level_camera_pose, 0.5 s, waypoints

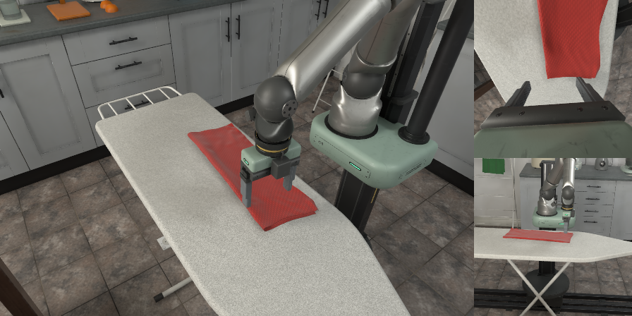R 69 515 512, 0 100 -1, 87 1 48, 93. Base. Camera 1491, 0 64 77, 100 -1 0
R517629378500600499587501548093 B500500500

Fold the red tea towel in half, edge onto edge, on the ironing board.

R517614378500600500587500549110
